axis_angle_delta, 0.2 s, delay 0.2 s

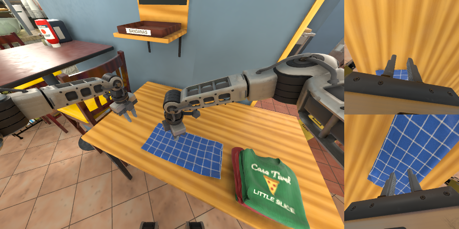R 427 -12 85, 10 -3 -99, -92 -38 -8, 31. L 536 209 85, 3 -12 -99, 83 -55 9, 28. Base. Head 0 45. Camera 121 0 521, 71 0 -71, 0 -100 0

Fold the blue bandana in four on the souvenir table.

right position: -1.9 2.4 0.3; rotation: -0.08 -0.42 0.90 11.4; gripper: 3.4
left position: 0.4 -2.6 0.1; rotation: 0.06 -0.30 -0.95 16.7; gripper: 3.2
base: 0.0 0.0 0.0
